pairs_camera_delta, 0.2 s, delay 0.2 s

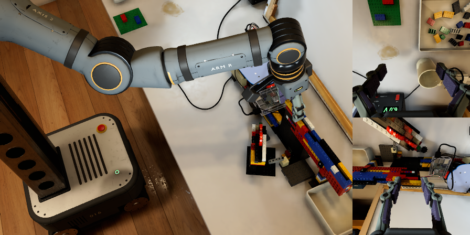R 260 -27 886, 29 48 83, -38 -74 56, 47. L -81 -517 1288, 11 55 83, -38 -75 55, 106. Camera 907, -11 -55 -83

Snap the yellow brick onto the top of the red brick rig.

R: position x=+0 y=-1 z=+2 rotation rx=+0.0 ry=-0.1 rz=-0.1 grip=-17 | L: position x=+0 y=+0 z=+0 rotation rx=+0.0 ry=+0.1 rz=-0.1
